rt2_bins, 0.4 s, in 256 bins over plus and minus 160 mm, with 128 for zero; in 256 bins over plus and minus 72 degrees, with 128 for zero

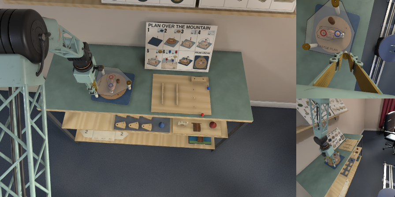R 826 47 916, 0 0 -100, -100 -2 0, 25. Base. Camera 219 -289 2021, 46 2 -89, 6 -100 1

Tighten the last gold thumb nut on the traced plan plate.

0 128 128 128 128 128 91 233 128 128 128
